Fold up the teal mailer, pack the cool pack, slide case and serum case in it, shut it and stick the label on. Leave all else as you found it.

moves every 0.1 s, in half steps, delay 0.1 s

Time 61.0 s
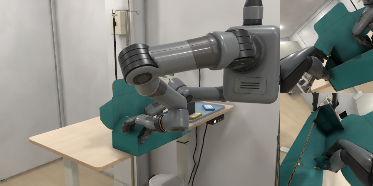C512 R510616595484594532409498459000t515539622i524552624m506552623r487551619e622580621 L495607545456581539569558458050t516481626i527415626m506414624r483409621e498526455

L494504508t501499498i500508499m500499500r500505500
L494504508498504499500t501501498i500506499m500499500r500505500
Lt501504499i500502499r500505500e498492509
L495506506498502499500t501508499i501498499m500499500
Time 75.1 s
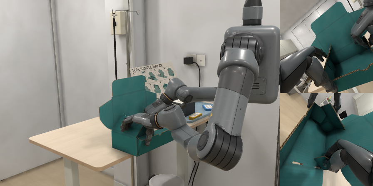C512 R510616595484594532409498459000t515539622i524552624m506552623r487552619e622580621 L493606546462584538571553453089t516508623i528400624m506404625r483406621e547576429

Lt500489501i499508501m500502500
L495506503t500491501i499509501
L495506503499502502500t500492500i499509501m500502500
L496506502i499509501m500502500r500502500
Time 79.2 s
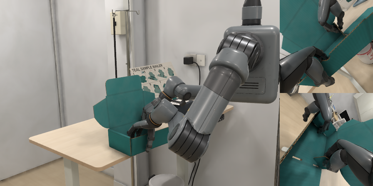C512 R509614596486594531409500459000t516539622i524552624m506552624r487553620e621579622 L498621556479598505561517423069t517496624i527411625m506410625r483409621e531577444

L498502499
Li500499500
R500500500 L500500500r500501500
hold
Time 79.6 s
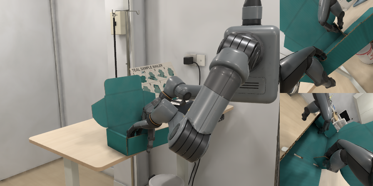C512 R509614596486594531409500459000t516539622i524552624m506552624r487553620e621579622 L498621556479598505561517423073t517498624i528409625m506408625r483404621e531577444

L500500500r500503500
R498500499 L498500496r500503500
Lr500504500
hold
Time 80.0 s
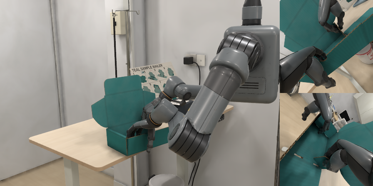C512 R509614596486594531409500459000t516539622i524552624m506552624r487553620e621579622 L498621556479598505561517423073t517498624i528409625m506408625r483406621e531577444

Lr500503500
Lr500503500
Lr500503500
hold
R501502498 L501500498
L504500498r500502501
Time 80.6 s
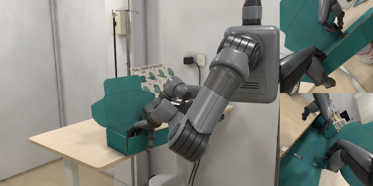C512 R509614596486594531409500459000t516539622i524552624m506552624r487553620e621579622 L498621556479598505561517423073t517498624i528409625m506408625r483408621e531577444

hold
hold
hold
R501508498 L488494508487504491500t500505500i500495500m500495500r500495500
R503518497 L476488516473508482500t500511500i501489500m500489500r499489500
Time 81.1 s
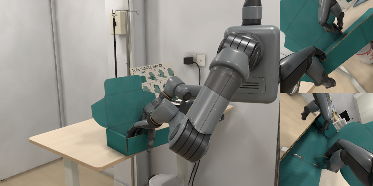C512 R509614595486594531409500459000t516539622i524552624m506552624r487553620e621579622 L499621555480598503561515422074t517498624i528408625m506408625r483409621e529576446

R503524497 L472484521468510478500t500511499i501492500m500488500r499484499
R503528500 L472484521470510477500i501494500r499487499
R504530501 L472484521470510477500r499491499
R504534501 L472484521470510480500
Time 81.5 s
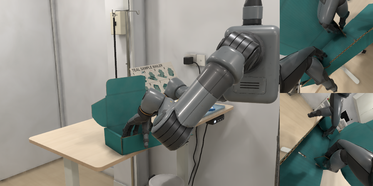C512 R510616594484594531409498459000t515539622i524552624m506552623r487552619e622580621 L494618559495598482555487417096t516510623i529397625m506396625r482393621e516570459

L476492516480506486500r500498499
L478500510492502494500r500499499
R503534503 L479508500r500500499
L477510493r500501500
